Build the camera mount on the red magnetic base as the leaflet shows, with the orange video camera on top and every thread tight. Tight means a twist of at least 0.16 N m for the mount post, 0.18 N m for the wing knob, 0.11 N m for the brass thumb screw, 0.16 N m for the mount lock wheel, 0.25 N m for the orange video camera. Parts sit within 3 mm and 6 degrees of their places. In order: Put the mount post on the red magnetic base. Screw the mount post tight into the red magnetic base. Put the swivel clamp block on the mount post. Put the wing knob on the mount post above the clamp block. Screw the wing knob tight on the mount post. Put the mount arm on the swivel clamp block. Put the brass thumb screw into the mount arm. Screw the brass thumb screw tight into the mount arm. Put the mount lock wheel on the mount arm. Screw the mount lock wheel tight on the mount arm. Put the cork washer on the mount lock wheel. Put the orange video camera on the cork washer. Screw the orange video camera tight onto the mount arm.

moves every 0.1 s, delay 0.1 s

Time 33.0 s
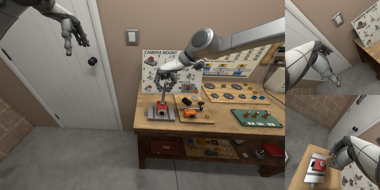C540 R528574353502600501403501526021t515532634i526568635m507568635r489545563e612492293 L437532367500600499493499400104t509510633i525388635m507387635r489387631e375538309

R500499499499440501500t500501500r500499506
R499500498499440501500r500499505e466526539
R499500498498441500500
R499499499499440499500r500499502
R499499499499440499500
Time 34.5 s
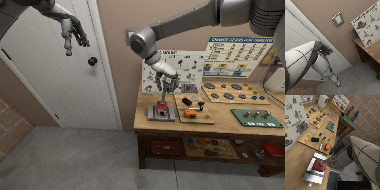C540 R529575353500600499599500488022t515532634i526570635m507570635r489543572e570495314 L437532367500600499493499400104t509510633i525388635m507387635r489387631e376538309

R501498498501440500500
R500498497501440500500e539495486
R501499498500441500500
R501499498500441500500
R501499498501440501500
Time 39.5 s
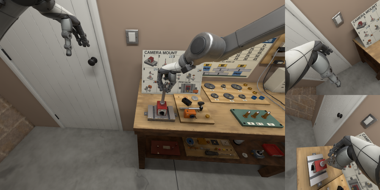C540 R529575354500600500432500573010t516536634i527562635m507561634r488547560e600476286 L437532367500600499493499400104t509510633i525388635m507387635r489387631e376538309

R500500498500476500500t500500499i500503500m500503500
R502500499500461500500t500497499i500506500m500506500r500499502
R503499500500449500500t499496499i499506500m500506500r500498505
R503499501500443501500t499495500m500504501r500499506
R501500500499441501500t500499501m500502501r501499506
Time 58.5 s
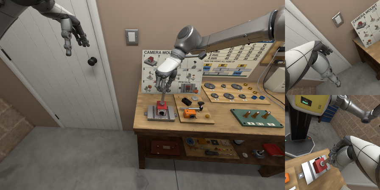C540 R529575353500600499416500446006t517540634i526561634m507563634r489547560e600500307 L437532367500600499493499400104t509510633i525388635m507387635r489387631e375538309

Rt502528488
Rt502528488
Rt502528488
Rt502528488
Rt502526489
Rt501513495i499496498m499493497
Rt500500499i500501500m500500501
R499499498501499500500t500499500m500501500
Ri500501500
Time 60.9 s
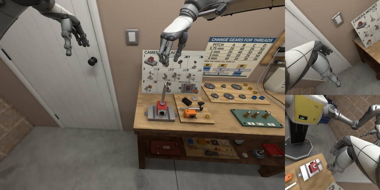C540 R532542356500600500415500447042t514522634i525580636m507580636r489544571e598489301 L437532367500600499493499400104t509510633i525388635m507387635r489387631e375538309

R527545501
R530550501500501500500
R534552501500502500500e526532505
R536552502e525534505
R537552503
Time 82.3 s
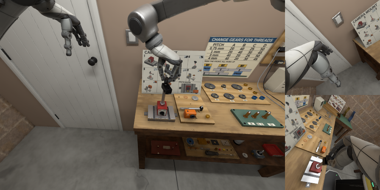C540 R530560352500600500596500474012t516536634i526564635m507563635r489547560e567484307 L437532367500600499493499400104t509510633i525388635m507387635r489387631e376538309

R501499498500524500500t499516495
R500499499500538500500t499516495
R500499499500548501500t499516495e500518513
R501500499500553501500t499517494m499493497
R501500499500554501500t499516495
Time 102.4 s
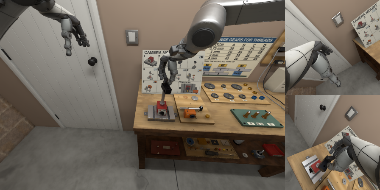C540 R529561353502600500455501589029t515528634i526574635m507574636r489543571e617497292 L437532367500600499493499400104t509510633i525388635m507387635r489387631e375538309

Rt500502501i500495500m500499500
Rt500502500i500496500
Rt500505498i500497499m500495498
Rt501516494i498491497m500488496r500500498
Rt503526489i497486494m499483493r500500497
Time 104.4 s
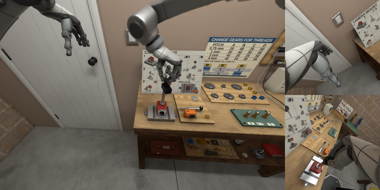C540 R530561352500600500598500480012t516536634i525563635m506566636r489547560e568485308 L437532367500600499493499400104t509510633i525388635m507387635r489387631e376538309

R502500501500559501500t501522492
R502500500500559500500t501521492m500487494e510518511
R502500500500559500500t501522492
R503500500500560501500t501522492e527508501
R504500500500560502500t501521492e539506497
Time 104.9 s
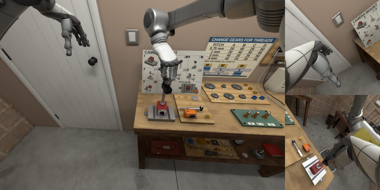C540 R529561352501600501527500404012t516536633i526563635m507566636r489547560e571493313 L437532367500600499493499400104t509510633i525388635m507387635r489387631e376538309

R504500500500559501500t501521492e548507492
R504500499500560501500t500521492e554507487
R503500499501560502500t500521492
R504500499501560502500t501522492e550495471
R503500498500560502500t500522492e544492468
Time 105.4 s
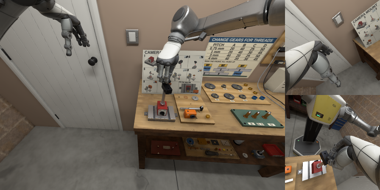C540 R529561353501600500427501432012t516536633i526563635m507566636r489547560e595494306 L437532367501600499493499400104t509510633i525388635m507387635r489387631e376538309

R503500498500560501500t500522492e537490466
R503500498501560501500t500522492e529487466
R502500498501559501500t500521492
R501500497501555502500t500512496i499494498m499492497
R501500497501546501500t500501500i500499500m500499500
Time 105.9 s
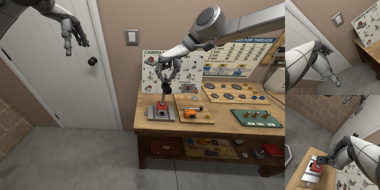C540 R529561354501600499406501534012t516537633i526563635m507566636r489547560e609484287 L437532367500600499493499400104t509510633i525388635m507387635r489387631e375538309

R501500498501531500500t500499500i500501500m500501500e470468481
R501500498501514500500
Rt500499500i500501500
Ri500501500m500500499
R501500498500493499500t499496500i500505500m500504500
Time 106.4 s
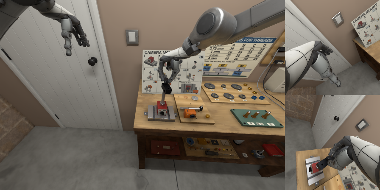C540 R529561354499600500432500574016t516534634i526565635m507569636r489547560e600471278 L437532367500600499493499400104t509510633i525388635m507387635r489387631e375538309

R501500498500480499500t499491500i500511500m500508499r500498505
R501500499500466500500t498489500i500513500m500511499r500497507
R503500501500453501500t498489500i500512500m500510499r500497507
R503500501500445501500i500508500m500506500r500499506
R502499500499441501500
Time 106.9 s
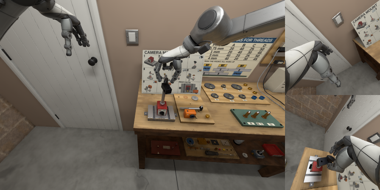C540 R529561353501600500406501535040t514523634i526579635m507580635r489544567e611486288 L437532367500600500493500400104t509510633i525388635m507387635r489387631e375538309

R499499499499440500500e477531543
R498499498499441500500t500499500r500500501
R498499498499441500500
R500499499499441500500
R500500500499441499500e447511530
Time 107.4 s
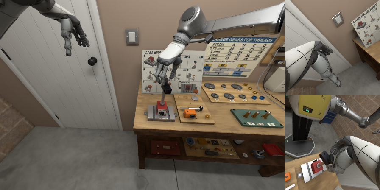C540 R529561353500600501426501433047t513519634i526583635m507583635r489544571e602502308 L437532367500600499493499400104t509510633i525388635m507387635r489387631e375538309

R500500499499440498500
R498498498500440498500
R498499498500440498500e451485504
R499499498500441498500e451468492
R500497498501441498500e458463485
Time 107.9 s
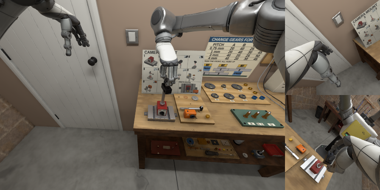C540 R529562352499600500526501403047t513519634i526583635m507583635r489544571e578502317 L437532367500600499493499400104t509510633i525388635m507387635r489387631e375538309

R501498498501441499500e472468482
R501498498500441499500
R502499499500441499500e501480485
R501499500501440499500
R500498498501440499500
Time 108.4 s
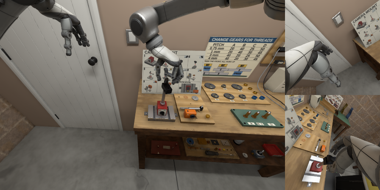C540 R530562353499600499597501478047t513519634i526583635m507583635r489544571e569486308 L437532367500600499493499400104t509510633i525388635m507387635r489387631e376538309

R500498497501441500500
R501498498501441500500
R501498498501440500500
R501499498501441501500
R501499498500441501500
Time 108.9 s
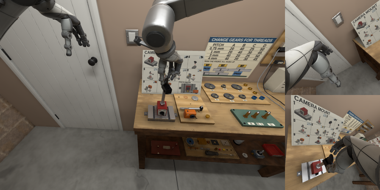C540 R530561353501600500564500577047t513519634i526583635m507583635r489544571e588482300 L437532367501600499493499400104t509510633i525388635m507387635r489387631e376538309

R501499498500440501500t500503500i500497500m500497500e559526485
R501499498500440501500t501506500i500494500m500494500
R502498498501445501500t501509500i499491500m500491500
R502498499501455502500t502510500i499490500m500490500
R501499500501468502500t502510500i500489500m500489500
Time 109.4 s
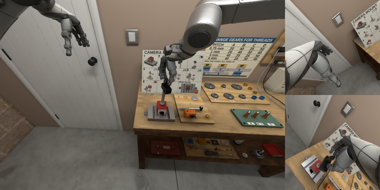C540 R529561353502600500463501593036t514525634i526577635m507577635r489544571e616496293 L437532367500600499493499400104t509510633i525388635m507387635r489387631e375538309

R501499500500485502500t501509500i500489500m500499500
R500499499500496502500t501507501i500496500m500503500
Rt500502501i500496500
Rt500502499m500496499
R500500499499506500500t501512495i499492497m500490497r500500498
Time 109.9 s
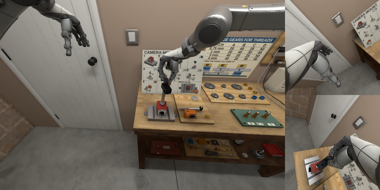C540 R529561353500600501438499579018t516535635i526566636m507573635r489544571e622504293 L437532367500600499493499400104t509510633i525388635m507387635r489387631e375538309

R500500499499518500500t502520492i498489496m499487496r500500497e488483499
R500500498500531500500t501516494i498491496m499492497r500500497
R499500497500542500500t501519493i498491496m499492497r500500497
R499500498500550499500t502521492i498489496m500491497r500500497
R499499499500553499500t502524490i498487495m500489496r500500497e447468513
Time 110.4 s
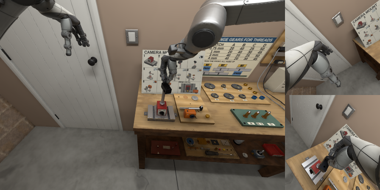C540 R529561353499600500476500597013t516537633i526564635m506568634r489544567e614494293 L437532367500600499493499400104t509510633i525388635m507387635r489387631e375538309

R499499499501553499500t502526489i497485495m500488495r500501497
R499500499501552498500t502526489i497486495r500501497
R499500500500553498500t502527488i497485494m499487495r500501497e444489518
R500500500499553499500t502528488i497485494m499488495
R500500500500553499500t502528488r500501498
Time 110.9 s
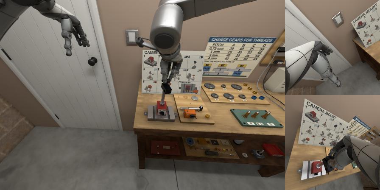C540 R530561353499600500567500575012t516537633i526563635m507567634r489545562e588482300 L437532367500600499493499400104t509510633i525388635m507387635r489387631e375538309

R500500500500552499500t502528488e460509517
R501500500500552500500t502528488r500501499
R501500500499552500500t502528488m500489496e470511514
R502500501499553500500t502528488e474510512
R502500501500553500500t502528488i498486495
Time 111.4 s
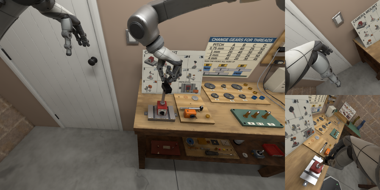C540 R530561352500600500599500487011t516537633i525563635m506566634r489546560e569485308 L437532367500600499493499400104t509510633i525388635m507387635r489387631e376538309

R502500500500548501500t502528488
R502501500500540501500t502528488m500489495e501515511
R502500501500532501500t502528488
R502500500500524501500t501528488
R503501500500519501500t501528488
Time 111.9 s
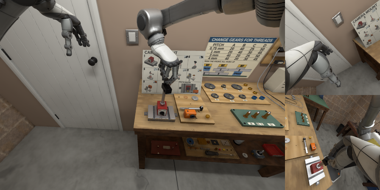C540 R529561352501600501559500420011t516537633i525563635m507567635r489546560e567491312 L437532367500600499493499400104t509510633i525388635m507387635r489387631e376538309

R503500500500518501500t501528488
R503500500500519501500t501528488
R503501500500519501500t501528488
R503500500500518501500t501528488
R503500500500518501500t501528488
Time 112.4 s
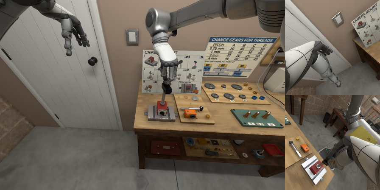C540 R529561352501600500528500404011t516537633i525563635m507567635r489546560e571493313 L437532367500600499493499400104t509510633i525388635m507387635r489387631e376538309

R503501500500518501500t501528488
R503501499500518501500t501528488
R503501499500519501500t501528488
R503501500500519501500t501528488
R503501500500516501500t501528488
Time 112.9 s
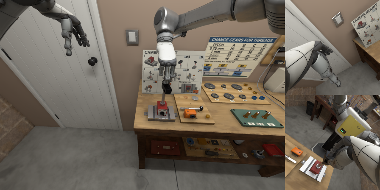C540 R529561352500600500495500400011t516537633i525562635m507567635r489546560e577494313 L437532367500600499493499400104t509510633i525388635m507387635r489387631e376538309

R503501499500512500500t501528488
R503501499500508500500t501528488
R503501499500507501500t501528488
R503501499501507501500t501528488
R502499498500499500500t500528488
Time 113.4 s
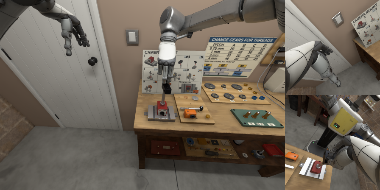C540 R529561353501600500475500403012t516537633i526562635m507567635r489546560e581494312 L437532367500600499493499400104t509510633i525388635m507387635r489387631e376538309

Rt500528488
Rt500528488
Rt500528488
Rt500528488
R502500499t500528488
R503500499500505501500t500528488
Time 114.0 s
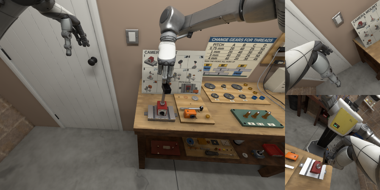C540 R529561352501600500476500403011t516537633i525562635m507567635r489546560e580494312 L437532367500600499493499400104t509510633i525388635m507387635r489387631e376538309

R503501499501511501500t500528488e510505501
R503501499501513501500t500528488e515508501
R503501499500514501500t500528488
R503501499500514501500t500528488i498487495
R503501499500513500500t500528488
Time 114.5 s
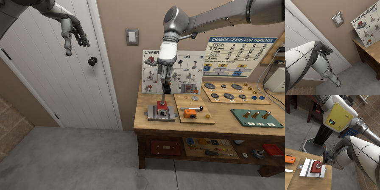C540 R529561353500600500460500408012t516537633i526562635m507567635r489546560e585495311 L437532367500600499493499400104t509510633i525388635m507387635r489387631e376538309

R503501499500509500500t500528488i497488495
Rt500528488m499487495
Rt500528488
Rt500528488
Rt500528488
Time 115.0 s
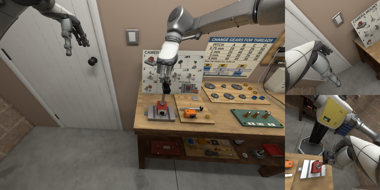C540 R529561353500600500449500414012t516537633i526562635m508568635r489546560e588494310 L437532367500600499493499400104t509510633i525388635m507387635r489387631e376538309

R503501499500504501500t500528488
R503501499500507500500t500528488
R503501499501509500500t500528488
R503501499501509500500t500528488
Rt500528488
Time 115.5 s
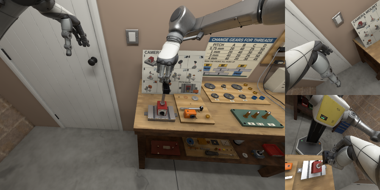C540 R529561353501600500442500419012t516537633i526562635m508568635r489546560e590494309 L437532367500600499493499400104t509510633i525388635m507387635r489387631e376538309

Rt500528488
R503501499500501501500t500528488
Rt500528488
R502499499500500500500t500528488
Rt500528488m498487494
